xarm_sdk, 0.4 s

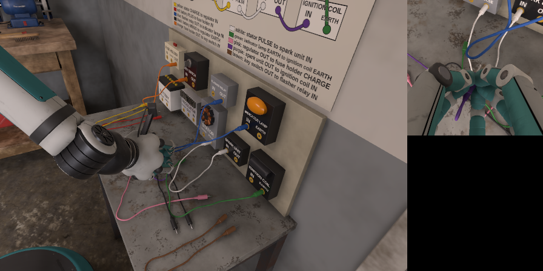R 496 -319 134, 74 24 -63, -32 -71 -63, 7, tips 0 -11 144, 10 -3 144, 6 8 144, -5 13 145, -12 -8 145. Base. Camera 216 -711 553, 59 55 -59, 71 -70 5
arm.set_servo_cartesian([495.9, -319.2, 133.6, -135.1, -26.4, -48.2])
arm.set_gripper_position(37)
arm.move_thumb(0.0, -10.6, 144.3)
arm.move_index(9.5, -3.4, 144.0)
arm.move_middle(5.9, 7.9, 144.1)
arm.move_ring(-4.9, 13.0, 145.3)
arm.move_little(-11.7, -7.6, 145.3)
base.move(0.0, 0.0, 0.0)

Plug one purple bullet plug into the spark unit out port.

arm.set_servo_cartesian([507.8, -371.0, 113.0, -128.4, -20.8, -56.9])
arm.set_gripper_position(0)
arm.move_thumb(0.0, -6.0, 141.4)
arm.move_index(1.5, -0.9, 139.2)
arm.move_middle(0.9, 1.6, 139.5)
arm.move_ring(-1.3, 2.8, 139.4)
arm.move_little(-2.6, -1.0, 139.2)
base.move(-0.1, 0.0, 0.0)
